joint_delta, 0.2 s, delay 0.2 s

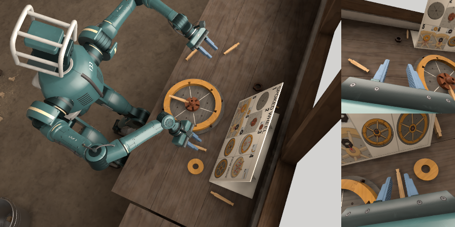R joints 96 13 -103 75 -117 64 70, 648 -30 851, 61 1 -79, 2 -100 0, 32. L joints 125 82 -122 107 -104 38 24, 555 404 938, 81 -13 -58, -16 -99 0, 46. Torso joints 254. Base. Camera 856 -411 2081, -28 35 -90, 91 41 -12

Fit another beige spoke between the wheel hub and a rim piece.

R473496487496472480519500
